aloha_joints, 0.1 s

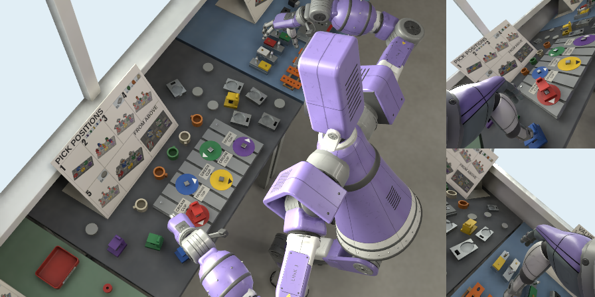R joints -9 80 46 120 78 -64 13, 441 -389 182, 0 0 -100, 98 18 0, 96, tips 15 -12 123, 23 106 124, 6 106 125, -10 40 66. L joints -40 66 62 130 83 -51 -7, 353 364 111, 0 -1 -100, -91 41 -1, 63, tips 15 -8 125, 24 -86 126, 7 -86 126, -10 -41 66. Torso joints 395. Base. Camera 32 742 1623, 22 -40 -89, -85 -52 2
[-0.706, 1.158, 1.084, 2.274, 1.451, -0.896, -0.127, 0.66, 0.015, -0.008, 0.125, 0.024, -0.086, 0.126, 0.007, -0.086, 0.126, -0.010, -0.041, 0.066, -0.160, 1.394, 0.803, 2.087, 1.367, -1.116, 0.234, 1.00, 0.015, -0.012, 0.123, 0.023, 0.106, 0.124, 0.006, 0.106, 0.125, -0.010, 0.040, 0.066, 0.395, 0.000, 0.000, 0.000]

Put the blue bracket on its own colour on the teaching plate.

[-0.713, 1.098, 1.073, 2.215, 1.459, -0.881, -0.204, 0.66, 0.015, -0.008, 0.125, 0.024, -0.086, 0.126, 0.007, -0.086, 0.126, -0.010, -0.040, 0.065, -0.161, 1.395, 0.802, 2.087, 1.366, -1.116, 0.235, 1.00, 0.015, -0.012, 0.123, 0.023, 0.106, 0.124, 0.005, 0.106, 0.125, -0.010, 0.040, 0.066, 0.395, 0.000, 0.000, 0.000]
